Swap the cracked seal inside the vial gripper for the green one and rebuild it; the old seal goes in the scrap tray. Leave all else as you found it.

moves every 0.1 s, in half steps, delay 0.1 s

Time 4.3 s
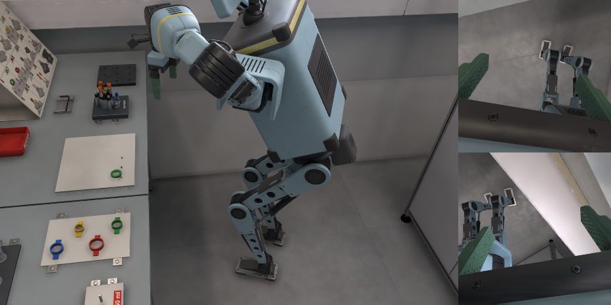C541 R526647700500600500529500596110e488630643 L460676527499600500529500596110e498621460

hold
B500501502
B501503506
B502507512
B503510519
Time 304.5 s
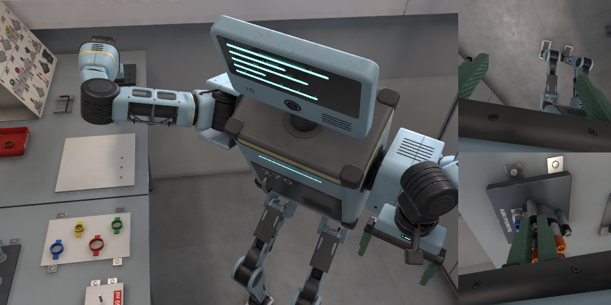C541 R403716570488598517402491484009e423661484 L586676372500600499416500554110e660622391

R502502501507424488500
R503502503512394482500
R503500503515390481500
R503498503515390481500
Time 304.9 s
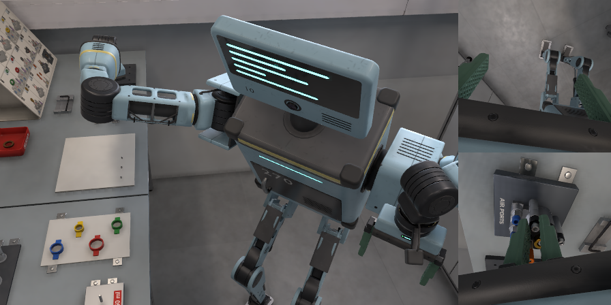C541 R403717571488598516422501437014e423660484 L586676372500600499416500554110e660622391

R503498503514400483487
R502500501504472495500
R498500499492558509500
R497502497486602517500
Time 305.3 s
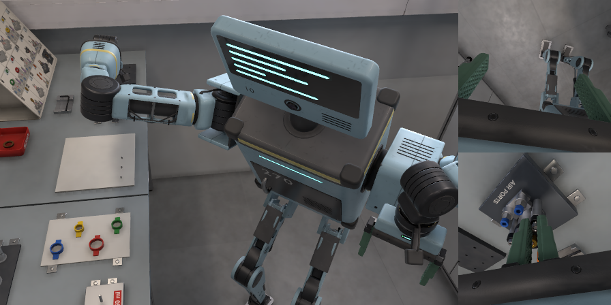C541 R404716571487598517453509412009e423659484 L586676372500600499416500554110e660622391

R497502497486610520500
R497500497486610520500
R496500499485610519514
R498500499492554509505
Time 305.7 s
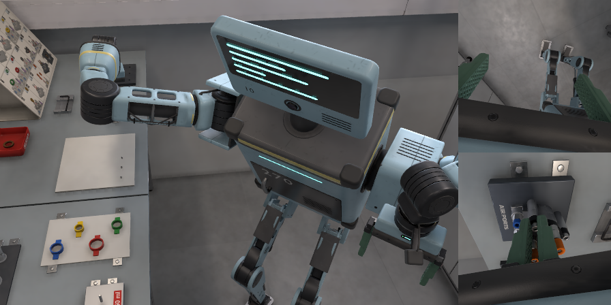C541 R403716570488598517404492474009e423661484 L586676372500600499416500554110e660622391

R502500501505464494500
R502502501513406485500
R503502503512390482500
R503500503512388482500
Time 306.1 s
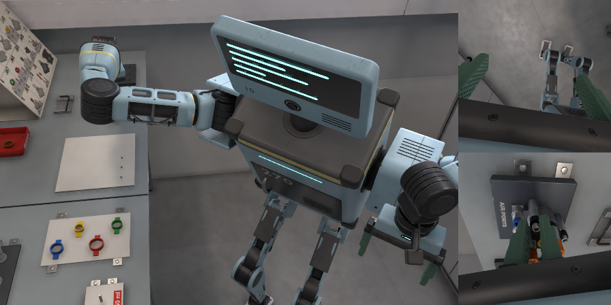C541 R403717571488598517415498447014e423661484 L586676372500600499416500554110e660622391

R502498504515388481500
R503498503510424488486
R501500498499510502500
R500500497490580512500
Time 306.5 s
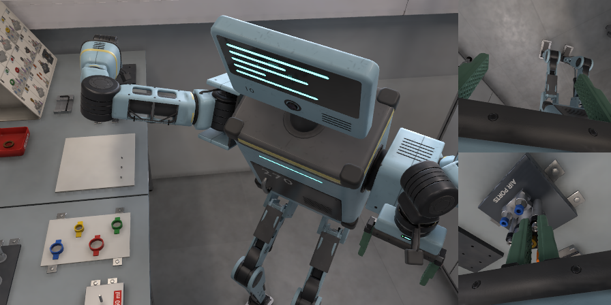C541 R404716571487598516461510408009e423659485 L586676372500600499416500554110e660622391

R497500497486606517500
R497500497486612520500
R496500499486612520500
R496500499489596517515
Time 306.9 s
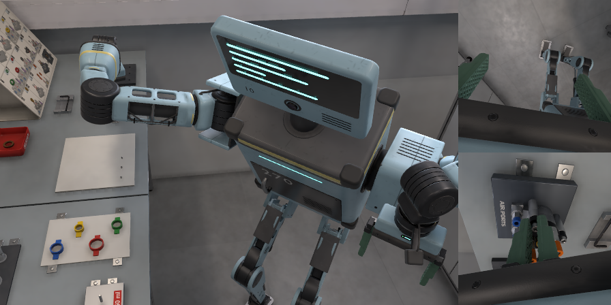C541 R403716571488598517407495463009e423661484 L586676372500600499416500554110e660622391

R500500500496520505505
R502500501508440491500
R500502500511402483500
R502502501512394482500
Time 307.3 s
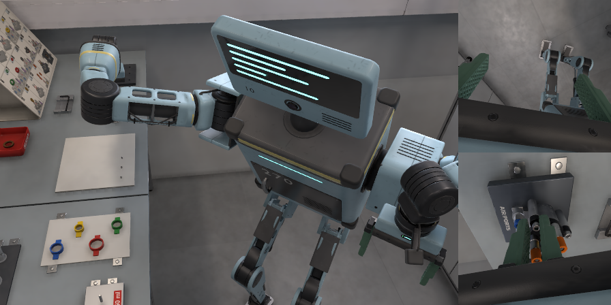C541 R403716571488598517408495461014e423661484 L586676372500600499416500554110e660622391

R503500503514394483500e503482503
R505498504513402485500
R503498503509438489500
hold
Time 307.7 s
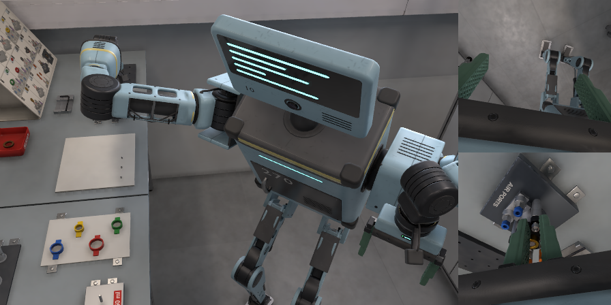C541 R404716571487598516458510410014e423658485 L586676372500600499416500554110e660621391

hold
hold
R498500499494544508486
R497502497487588515500
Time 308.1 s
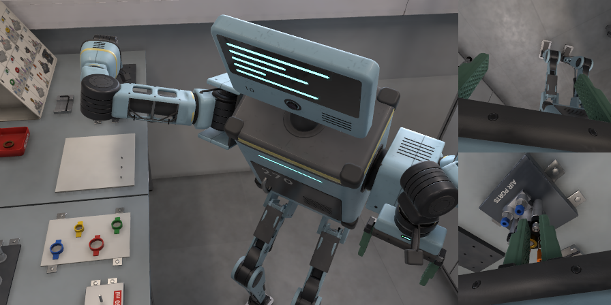C541 R404716571487598517458510410012e423658485 L586676372500600499416500554110e660621391

R497502497486604517500
R497502497486604517500
R497500497488604518500
R496500499489590517515
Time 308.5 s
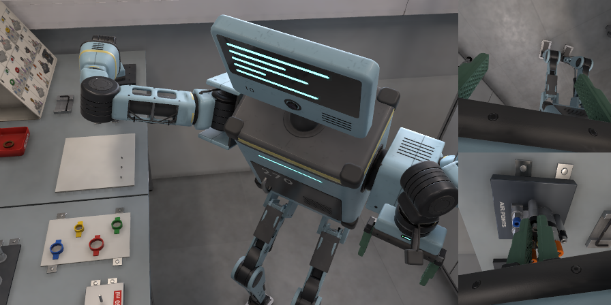C541 R403716571488598517407494464009e423660484 L586676372500600499416500554110e660621391

R500500500497516503505
R503500500507436488500
R502500501512396482500
R503500503514390483500
